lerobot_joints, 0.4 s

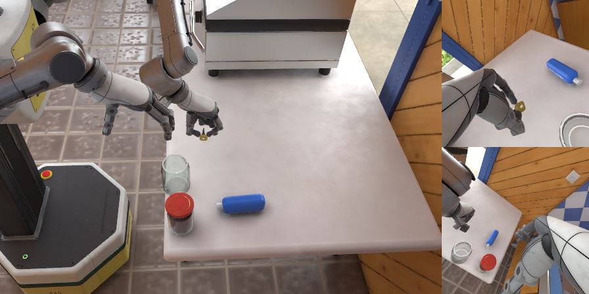R joints 37 122 -13 116 -69 67 -151, 440 -375 1119, 0 0 -100, 100 0 0, 104, tips 9 -10 133, 25 112 135, 7 113 135, -11 113 131. L joints 111 15 -94 81 -106 71 -84, 583 -173 876, 0 0 -100, -100 -1 0, 6, tips 17 -36 123, 19 -68 124, 7 -49 68, -11 -46 60. Torso joints 581. Camera 549 -1000 1752, 7 66 -75, 100 -6 3
{"right_j1.pos": 37.5, "right_j2.pos": 121.8, "right_j3.pos": -13.0, "right_j4.pos": 115.7, "right_j5.pos": -68.7, "right_j6.pos": 66.7, "right_j7.pos": -151.4, "right_grip.pos": 100, "right_thumb_x.pos": 8.8, "right_thumb_y.pos": -9.9, "right_thumb_z.pos": 133.1, "right_index_x.pos": 24.9, "right_index_y.pos": 112.2, "right_index_z.pos": 134.9, "right_middle_x.pos": 6.5, "right_middle_y.pos": 112.7, "right_middle_z.pos": 135.3, "right_ring_x.pos": -11.4, "right_ring_y.pos": 113.1, "right_ring_z.pos": 131.4, "left_j1.pos": 110.9, "left_j2.pos": 15.4, "left_j3.pos": -93.9, "left_j4.pos": 81.3, "left_j5.pos": -105.7, "left_j6.pos": 70.9, "left_j7.pos": -84.4, "left_grip.pos": 6, "left_thumb_x.pos": 17.3, "left_thumb_y.pos": -36.2, "left_thumb_z.pos": 122.6, "left_index_x.pos": 19.0, "left_index_y.pos": -68.4, "left_index_z.pos": 123.7, "left_middle_x.pos": 6.8, "left_middle_y.pos": -48.6, "left_middle_z.pos": 67.6, "left_ring_x.pos": -11.0, "left_ring_y.pos": -46.4, "left_ring_z.pos": 60.0, "t1.pos": 580.6}

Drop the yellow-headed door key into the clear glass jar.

{"right_j1.pos": 37.3, "right_j2.pos": 121.7, "right_j3.pos": -12.8, "right_j4.pos": 115.7, "right_j5.pos": -68.8, "right_j6.pos": 66.7, "right_j7.pos": -151.4, "right_grip.pos": 100, "right_thumb_x.pos": 8.8, "right_thumb_y.pos": -9.9, "right_thumb_z.pos": 133.1, "right_index_x.pos": 24.9, "right_index_y.pos": 112.2, "right_index_z.pos": 134.9, "right_middle_x.pos": 6.5, "right_middle_y.pos": 112.7, "right_middle_z.pos": 135.4, "right_ring_x.pos": -11.4, "right_ring_y.pos": 113.0, "right_ring_z.pos": 131.4, "left_j1.pos": 113.2, "left_j2.pos": 9.7, "left_j3.pos": -90.9, "left_j4.pos": 82.9, "left_j5.pos": -106.2, "left_j6.pos": 68.9, "left_j7.pos": -86.9, "left_grip.pos": 0, "left_thumb_x.pos": 19.2, "left_thumb_y.pos": -50.2, "left_thumb_z.pos": 116.8, "left_index_x.pos": 21.0, "left_index_y.pos": -54.4, "left_index_z.pos": 116.9, "left_middle_x.pos": 6.9, "left_middle_y.pos": -48.0, "left_middle_z.pos": 67.8, "left_ring_x.pos": -11.0, "left_ring_y.pos": -46.3, "left_ring_z.pos": 60.3, "t1.pos": 580.6}
